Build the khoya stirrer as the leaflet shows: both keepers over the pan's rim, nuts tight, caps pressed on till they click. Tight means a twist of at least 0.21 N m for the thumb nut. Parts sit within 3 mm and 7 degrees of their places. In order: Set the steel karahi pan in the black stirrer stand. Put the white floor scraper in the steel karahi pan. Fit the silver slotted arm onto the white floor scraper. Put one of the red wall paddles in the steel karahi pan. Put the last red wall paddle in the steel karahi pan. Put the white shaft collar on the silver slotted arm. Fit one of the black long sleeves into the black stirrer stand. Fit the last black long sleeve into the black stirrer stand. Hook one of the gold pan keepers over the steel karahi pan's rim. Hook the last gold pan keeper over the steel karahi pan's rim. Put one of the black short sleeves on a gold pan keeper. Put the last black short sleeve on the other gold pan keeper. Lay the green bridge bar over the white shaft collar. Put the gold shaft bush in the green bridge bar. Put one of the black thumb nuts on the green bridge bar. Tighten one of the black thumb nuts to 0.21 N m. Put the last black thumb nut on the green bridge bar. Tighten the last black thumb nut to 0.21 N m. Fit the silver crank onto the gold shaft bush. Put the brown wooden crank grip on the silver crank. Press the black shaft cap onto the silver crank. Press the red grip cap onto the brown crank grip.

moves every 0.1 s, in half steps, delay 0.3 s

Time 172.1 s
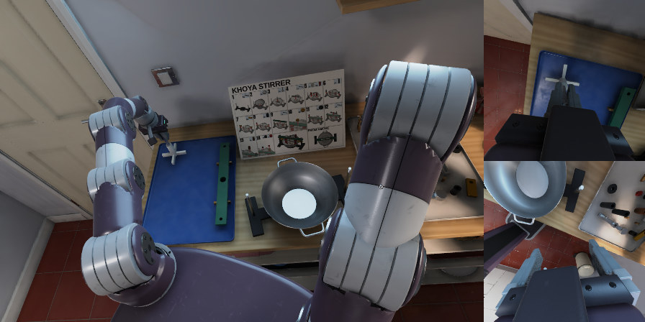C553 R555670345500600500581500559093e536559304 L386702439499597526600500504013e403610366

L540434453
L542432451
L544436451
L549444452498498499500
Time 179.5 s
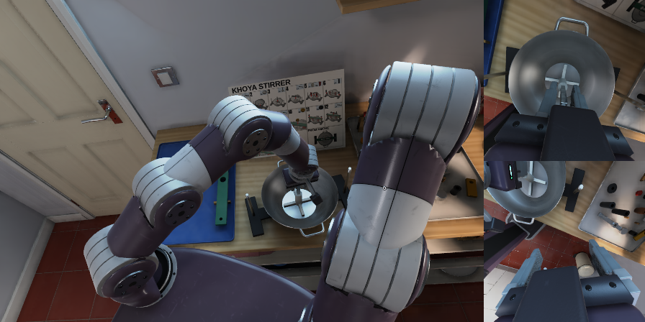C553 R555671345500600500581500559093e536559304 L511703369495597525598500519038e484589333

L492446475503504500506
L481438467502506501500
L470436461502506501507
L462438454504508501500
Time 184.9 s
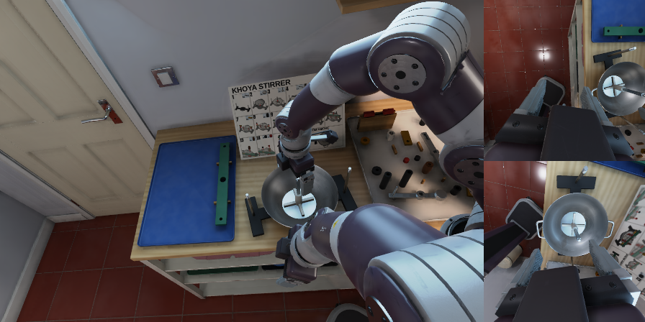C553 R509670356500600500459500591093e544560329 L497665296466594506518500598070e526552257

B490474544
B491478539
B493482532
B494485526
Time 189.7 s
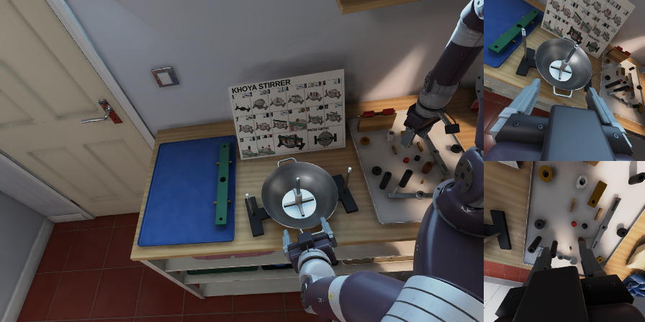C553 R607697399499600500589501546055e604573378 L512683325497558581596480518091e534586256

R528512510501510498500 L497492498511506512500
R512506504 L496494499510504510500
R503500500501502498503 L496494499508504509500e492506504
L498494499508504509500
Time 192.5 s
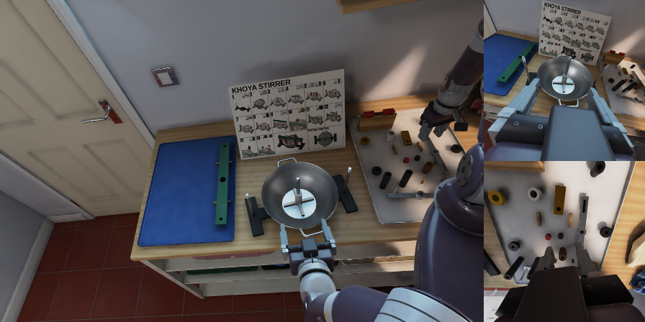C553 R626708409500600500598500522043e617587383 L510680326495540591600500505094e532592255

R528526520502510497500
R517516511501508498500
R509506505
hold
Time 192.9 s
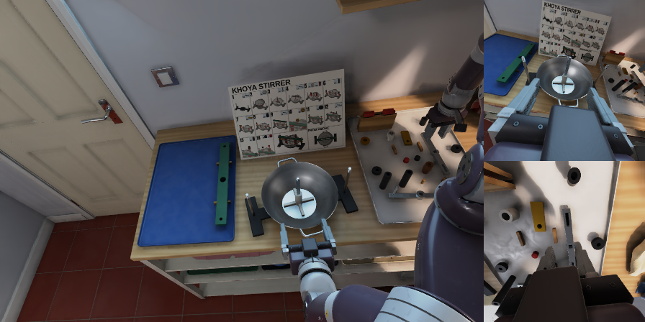C553 R635719416500600499599501510040e622600386 L510680326495540591600500505094e532592255

hold
hold
R500502497503500500503
R501510498503500500493
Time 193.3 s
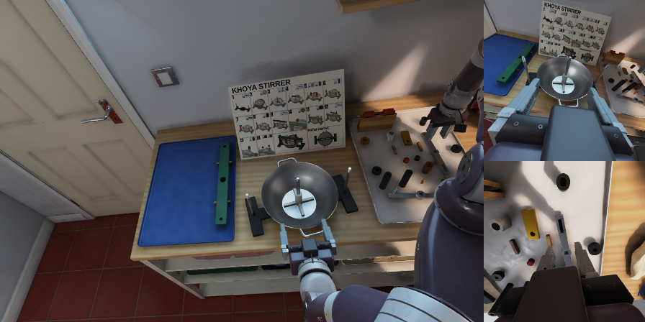C553 R638722418500600499600500507040e624603387 L510680326495540591600500505094e532592255

R500518500500500500500
R500524500500500500493
R498528499
R498530499
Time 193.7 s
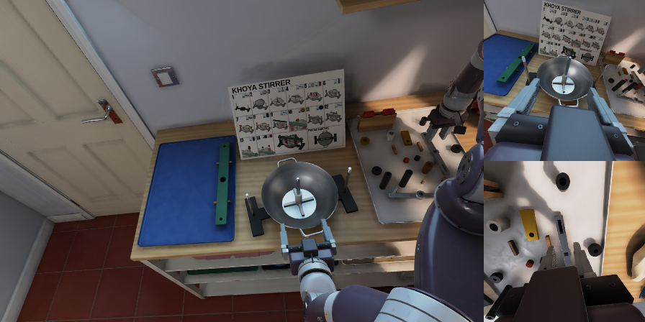C553 R638723418500600500600500506033e624604387 L510680326495540591600500505094e532592255

R498526499
R498520499
R500514497
R500514497
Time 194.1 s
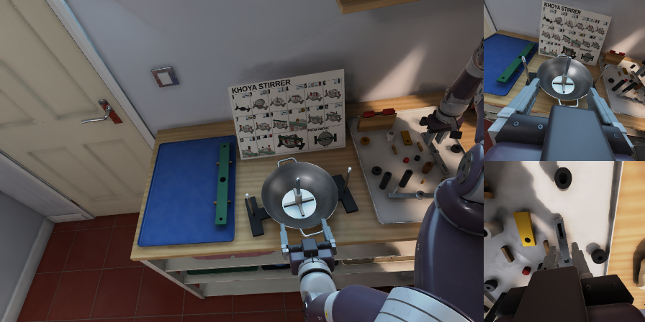C553 R638730418500600500600500506029e624610387 L510680326495540591600500505094e532592255

R500510497
hold
R500500497
hold
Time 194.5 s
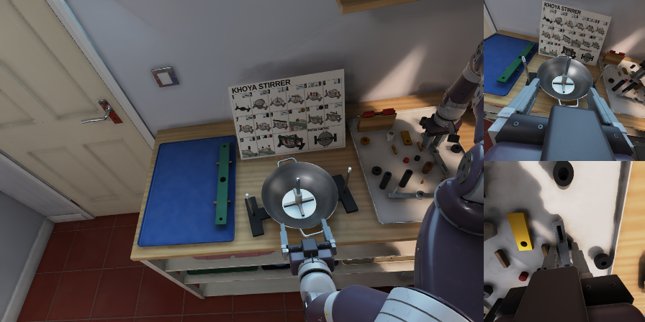C553 R638734418500600500600500507029e624614388 L510680326495540591600500505094e532592255

hold
hold
R500498500500500500471
hold
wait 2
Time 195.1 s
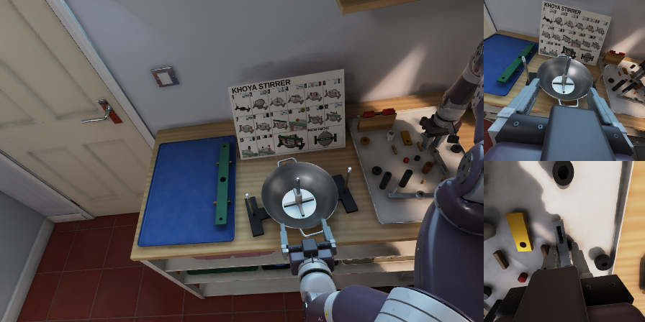C553 R638734418500600500600500507029e624615388 L510680326495540591600500505094e532592255

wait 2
R498492496
R498486496
R500478497
R500470497
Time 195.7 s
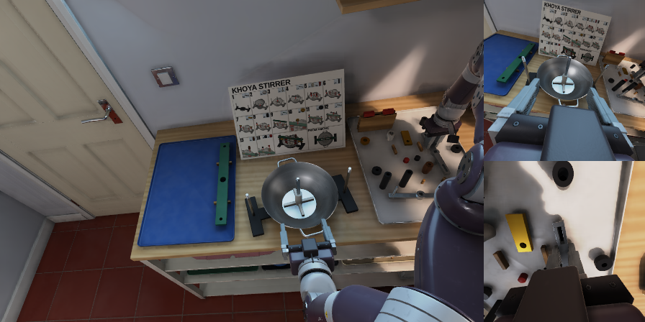C553 R638734418500600500600500506017e624615388 L510680326495540591600500505094e532592255

R495462496
R491454495500496500500
R478448490500490500500
R466444485500484500500
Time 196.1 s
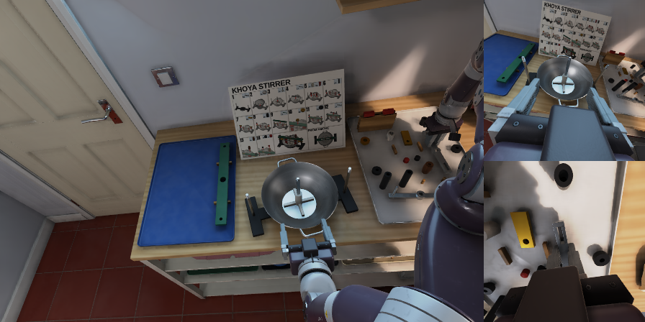C553 R638730418500600500600500506017e624611387 L510680326495540591600500505094e532592255

R452440480497478500500
R442438477497472500500
R436436474499470502500
R436436474499470502500
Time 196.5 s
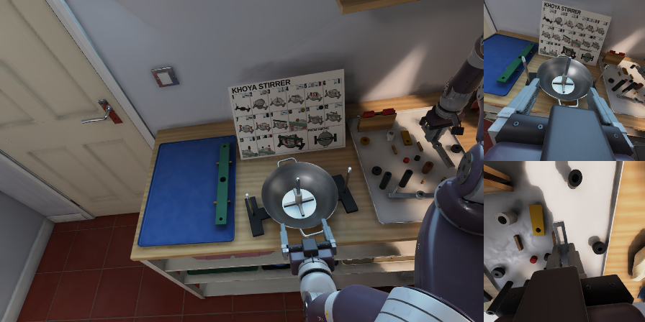C553 R633720416501600501599499513017e621600386 L510680326495540591600500506094e532592255

R436434474499470502500
R439432474499470502500
R438436476499470502500
R433442475497468500500
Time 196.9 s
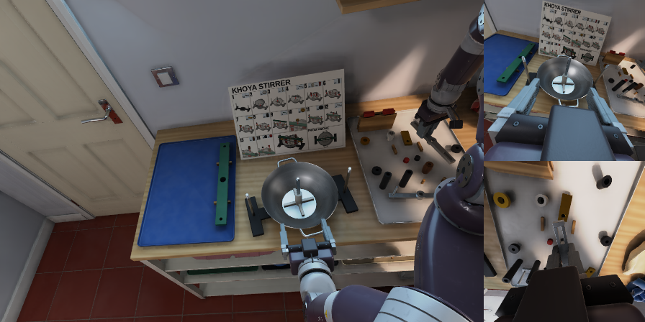C553 R621707411501600501594499534017e612585384 L510680326495540591600500506094e532592255

R430454472497468500500
R430464469499468502500
R424476467499470502500
R421486465499470502500
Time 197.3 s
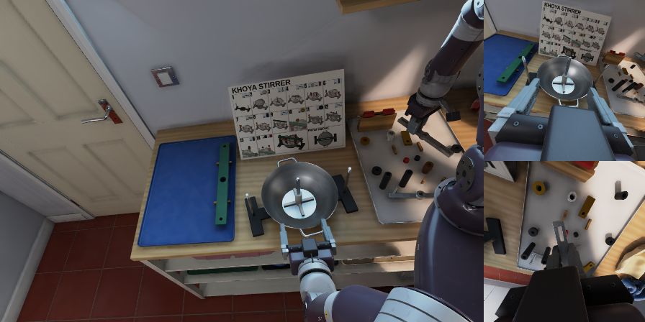C553 R607693406501600501584499554017e602572378 L510680326495540591600500506094e532592255

R418492465500468500500
R418492462500468500500
R416490461499468502500
R413488461499468502500
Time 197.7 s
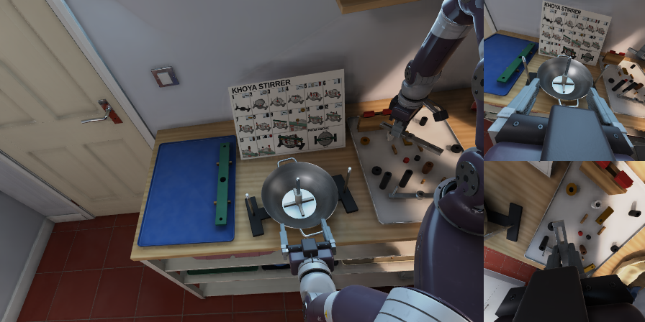C553 R591688400500600501570499571017e591566374 L510680326495540591600500506094e532592255

R413490461499468502500
R414492460499468502500
R414494460499468502500
R414496460499468502500
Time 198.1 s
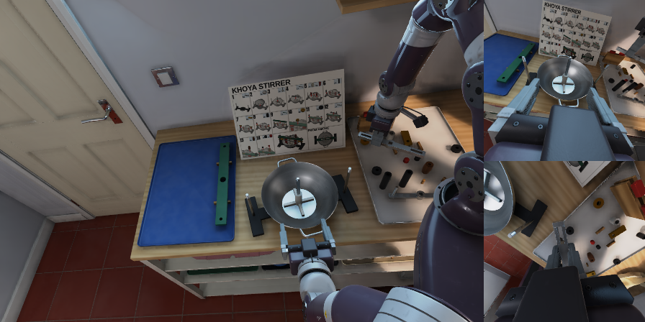C553 R573686392501600501551499586017e578563369 L510680326495540591600500506094e532592255

R413494461499468502500
R416492461499470502500
R418492462499470502500
R416492464499470502500
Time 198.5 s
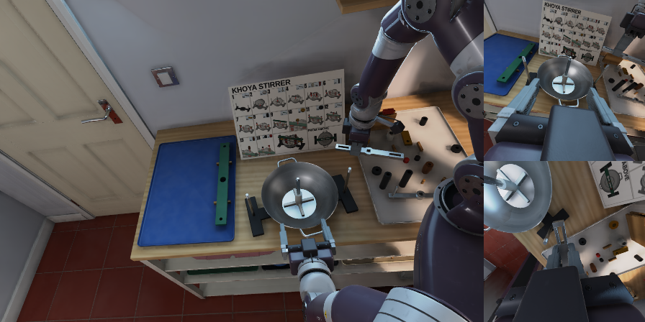C553 R555685384501600501530499595017e565562363 L510680326495540591600500506094e532592255

R419492466499472502500
R423496469499476502500
R427500473499480502500
R432502476499484502500
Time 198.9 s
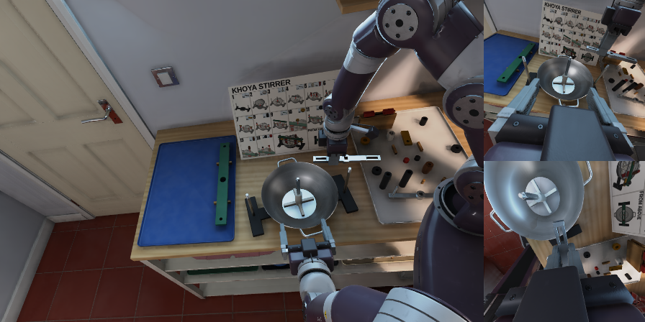C553 R537684377501600501508499600017e555562356 L510680326495540591600500506094e532592255

R433502478499486502500
R435502476502486501500
R438500476502488501500
R441500478499490502500
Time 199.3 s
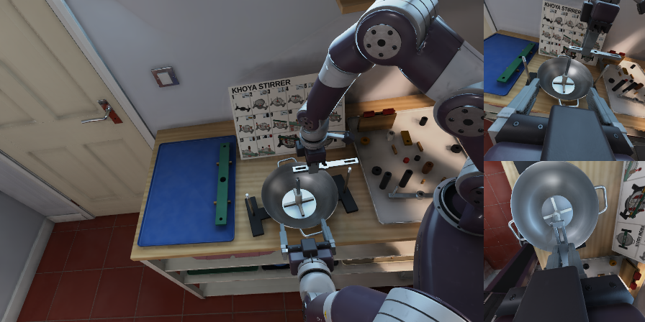C553 R521684371501600500493500600017e546565351 L510680326495540591600500506094e532592255

R453504483499492502500
R467508487500492500500
R482508491
R492508494
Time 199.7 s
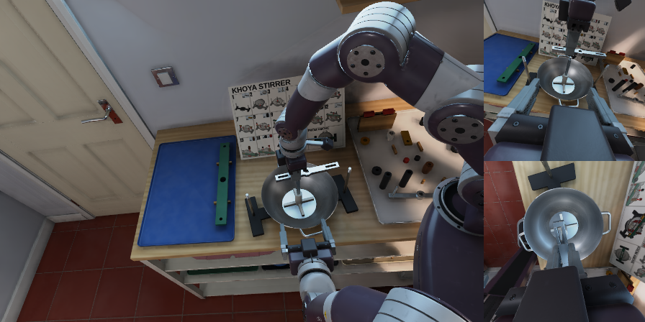C553 R507685367500600500484500599017e539568347 L510680326495540591600500506094e532592255

R498506496
R501504498
hold
hold
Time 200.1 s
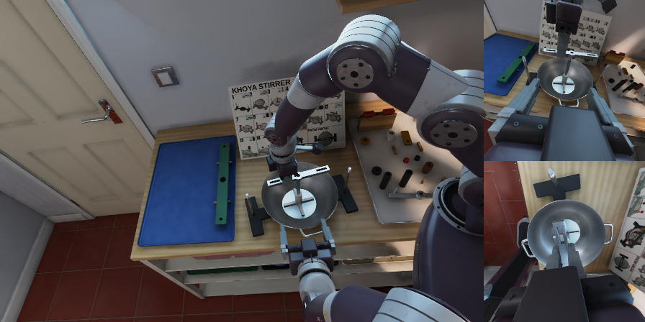C553 R502687365501600500481500598017e536571346 L510680326495540591600500506094e532592255

R501498498
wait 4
R505496497
hold
R502498497
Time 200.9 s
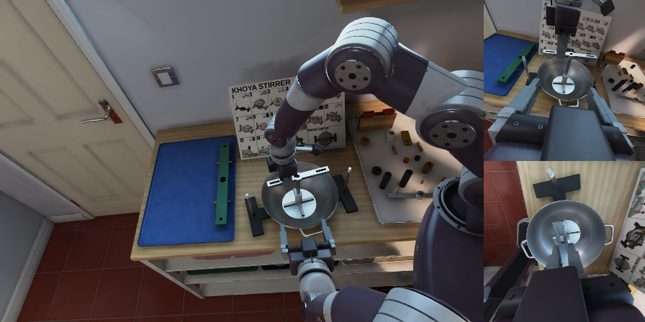C553 R502688365500600500481500598017e535572346 L510680326495540591600500505094e532592255

hold
hold
hold
R503498500
R502498501
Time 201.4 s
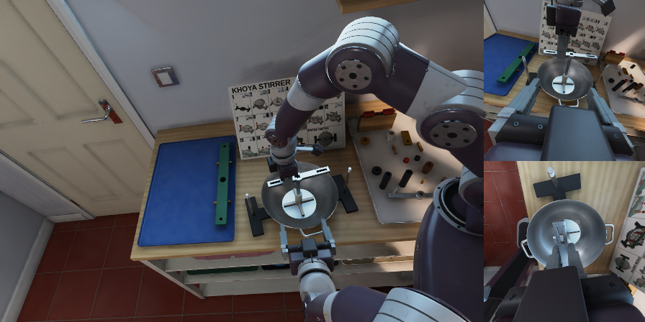C553 R503688365500600500481500598017e536572346 L510680326495540591600500505094e532592255

R500502500
R501504498
R501504498
R501502498
R501502498
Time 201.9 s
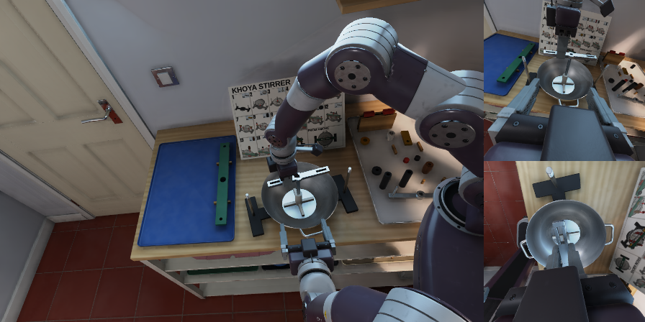C553 R502689365501600500481500598017e535572347 L510680326495540591600500505094e532592255

R501502498
hold
hold
hold
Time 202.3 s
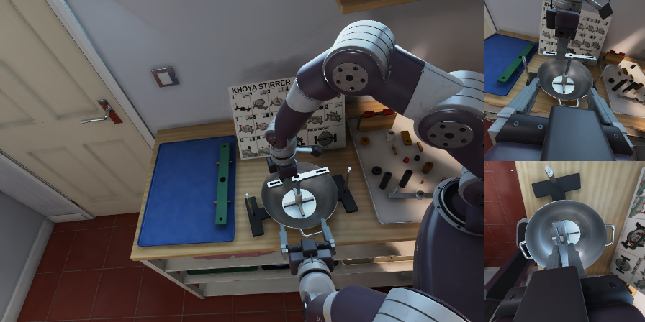C553 R502690366500600500481500598017e535573347 L510680326495540591600500505094e532592255

R502498497
R502500497
R502502497
R502504497
R504506498
R504506498
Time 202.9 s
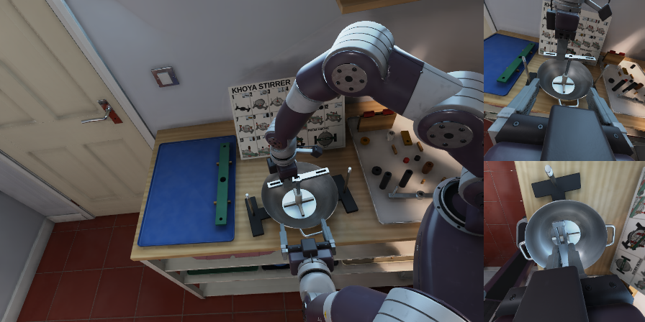C553 R502690366500600500481500598017e535574347 L510680326495540591600500505094e532592255

R502506497
R501504498
R501502498
hold
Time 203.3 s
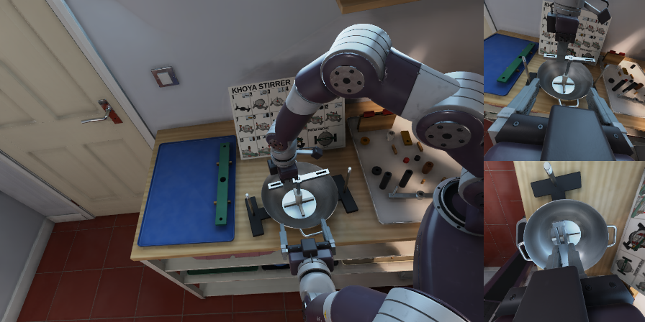C553 R503692366500600500481500598017e534575348 L510680326495540591600500505094e532592255

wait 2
R501502498
R501506498
R501514498
R500522497
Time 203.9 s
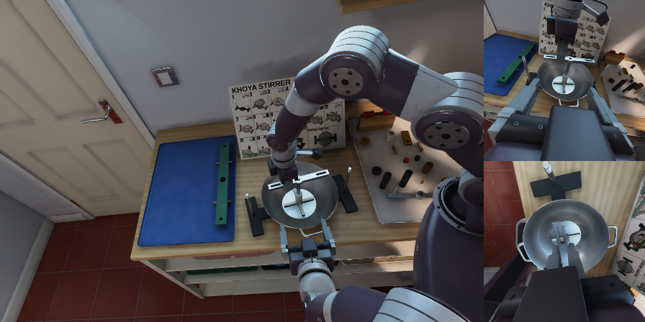C553 R503693366500600500481500598017e534576348 L510680326495540591600500505094e532592255

R500528497
R501530498
R502532497
R502532497
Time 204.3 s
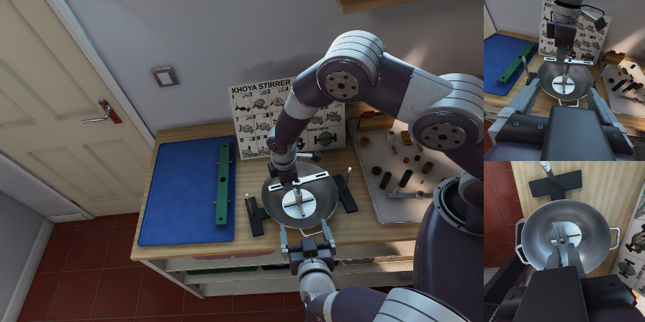C553 R502697366501600500481500598017e532578349 L510680326495540591600500505094e532592255

R504532498
R503530500
R501526498
R502522497
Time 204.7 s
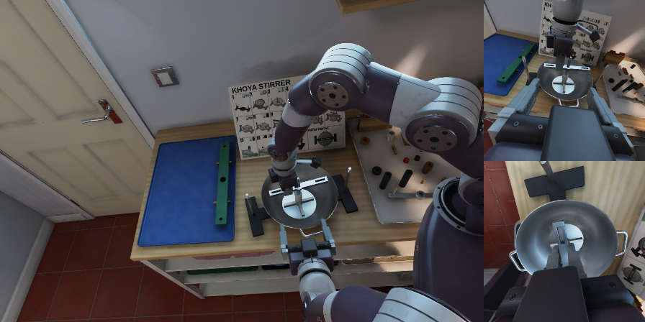C553 R502704365501600500481500598017e530584350 L510680326495540591600500506094e532592255

R502516497
R502510497
R502506497
R502502497
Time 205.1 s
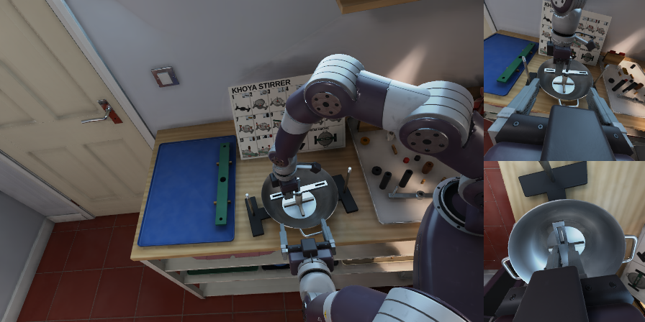C553 R502710366501600500481500598017e528590351 L510680326495540591600500505094e532592255

R501500498
R501500498
hold
hold
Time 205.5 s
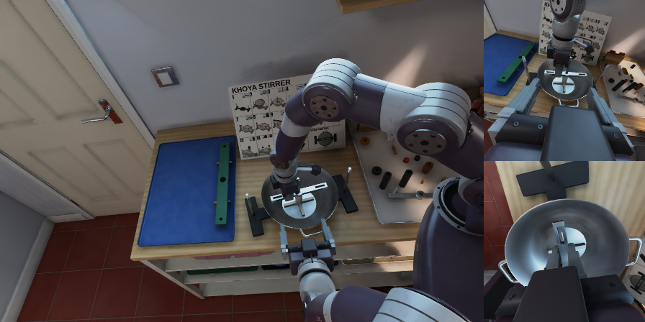C553 R503713365500600500481500598017e527591351 L510680326495540591600500505094e532592255

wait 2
R500498497500500500515
R501494498500500500506
R501480498500500503509
R501464498
R501452498500500500500
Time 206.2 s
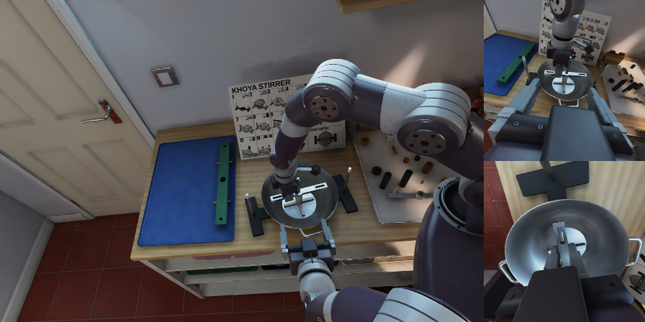C553 R502713365501600500481500598032e527591351 L510680326495540591600500505094e532592255

R500442497
R501438496
R501436498 L501498498
R501436498
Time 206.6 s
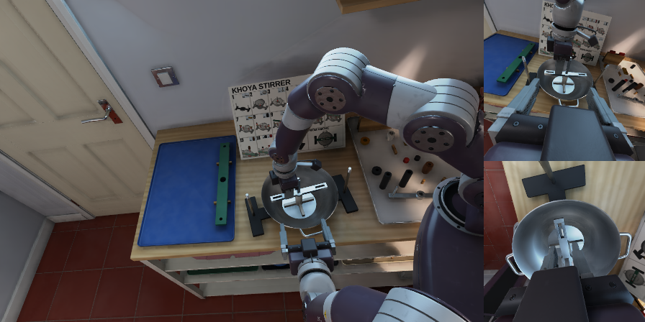C553 R503705366500600500481500598030e529586350 L510680326495540591600500505094e532592255

R504442498
R502452497
R502466497
R500480497
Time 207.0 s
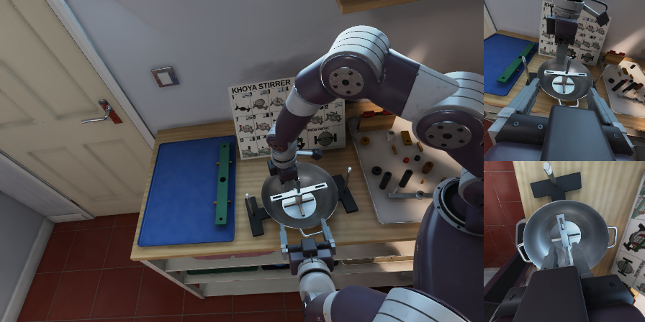C553 R502691365500600500481500598030e534576348 L510680326495540592600500505094e532592255

hold
hold
R501498498
hold
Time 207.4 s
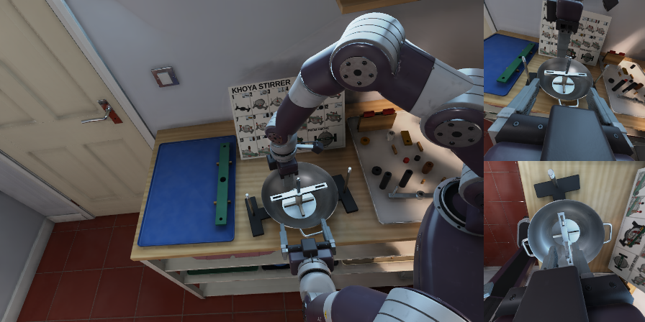C553 R503685365500600500481500598030e537570346 L510680326495540591600500505094e532592255

R506498502
R513498506
R526498516
R540498527500502500500
R554500535500504500500
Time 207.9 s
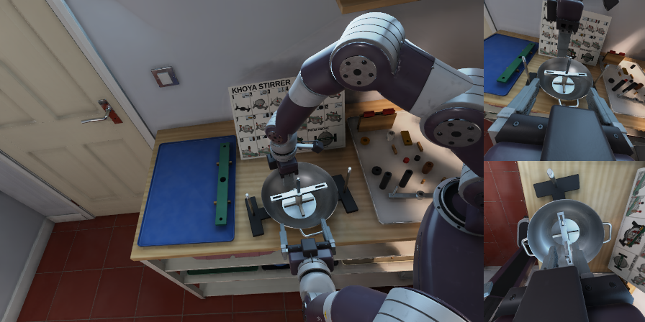C553 R503685366500600500481500598030e537570346 L510680326495540591600500505094e532592255

R566500542
R573500543500504500500
R573498546
R573500546501504498500
